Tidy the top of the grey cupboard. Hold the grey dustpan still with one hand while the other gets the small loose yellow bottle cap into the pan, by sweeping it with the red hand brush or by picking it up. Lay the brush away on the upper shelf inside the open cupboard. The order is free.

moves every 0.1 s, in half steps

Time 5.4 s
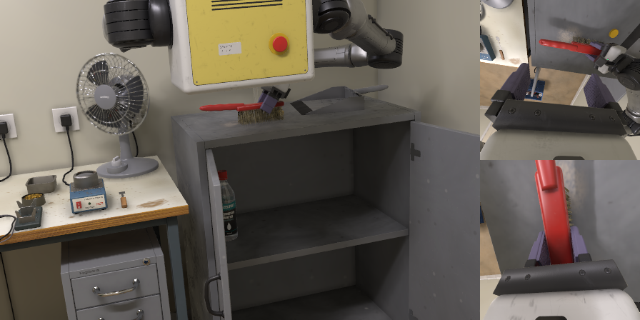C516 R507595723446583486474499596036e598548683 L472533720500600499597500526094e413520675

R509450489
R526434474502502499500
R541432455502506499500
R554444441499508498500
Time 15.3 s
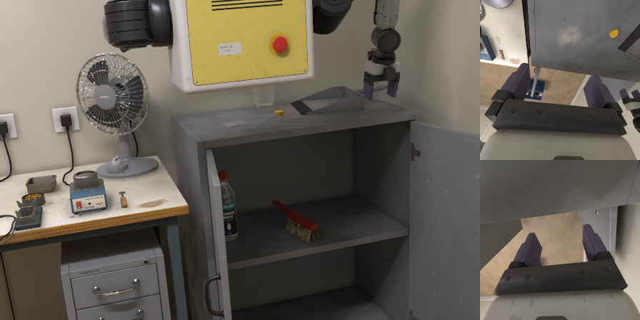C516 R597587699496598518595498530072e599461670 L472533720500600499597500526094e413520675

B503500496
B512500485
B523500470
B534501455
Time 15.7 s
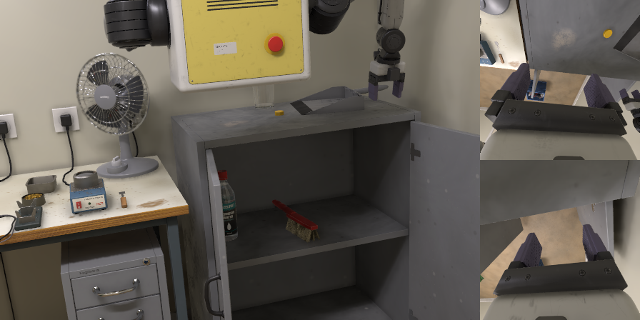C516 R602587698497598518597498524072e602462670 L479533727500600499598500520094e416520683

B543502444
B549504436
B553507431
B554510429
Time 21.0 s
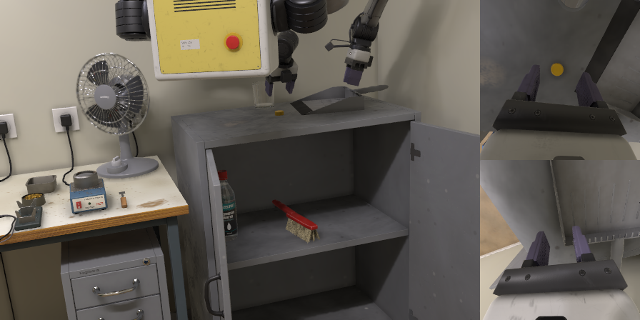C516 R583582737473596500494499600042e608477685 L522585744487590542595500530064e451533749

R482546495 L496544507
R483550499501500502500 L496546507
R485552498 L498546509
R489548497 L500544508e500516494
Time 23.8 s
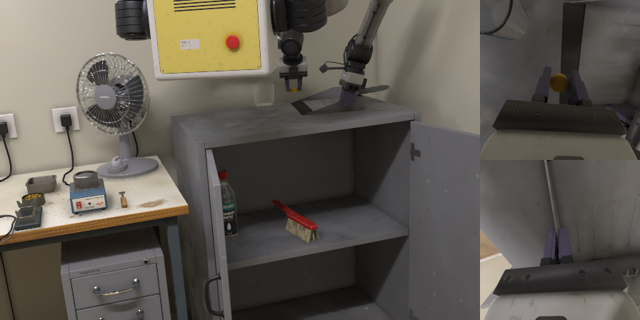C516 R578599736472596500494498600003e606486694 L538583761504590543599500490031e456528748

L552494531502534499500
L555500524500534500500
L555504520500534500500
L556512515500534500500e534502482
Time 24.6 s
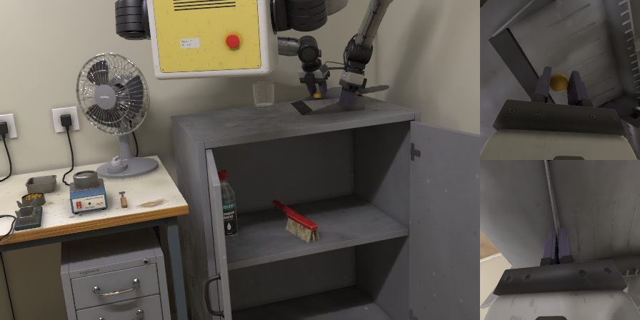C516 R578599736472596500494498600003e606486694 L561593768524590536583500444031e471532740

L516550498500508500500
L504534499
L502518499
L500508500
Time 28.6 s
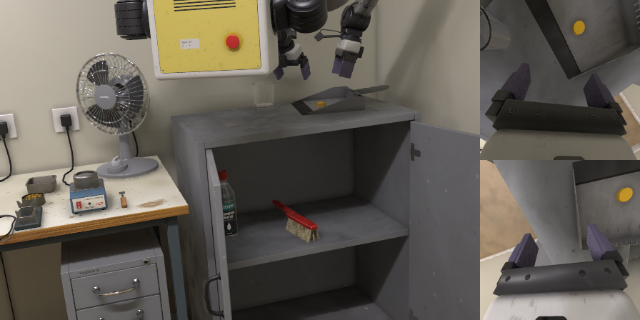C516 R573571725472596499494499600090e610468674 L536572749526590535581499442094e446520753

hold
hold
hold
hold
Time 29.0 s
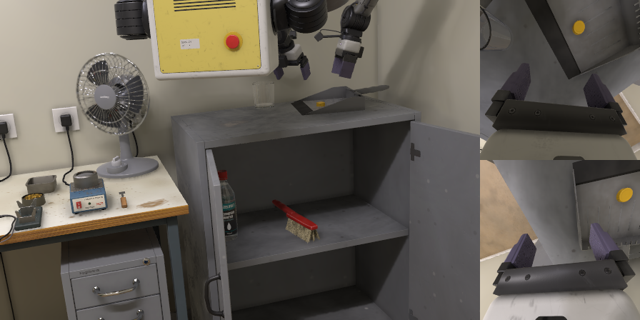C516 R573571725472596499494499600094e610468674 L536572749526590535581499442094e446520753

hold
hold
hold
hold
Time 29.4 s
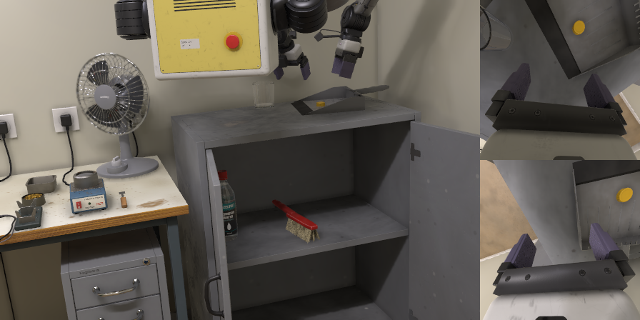C516 R573571725472596499494499600094e610468674 L536572749526590535581499442094e446520753

done
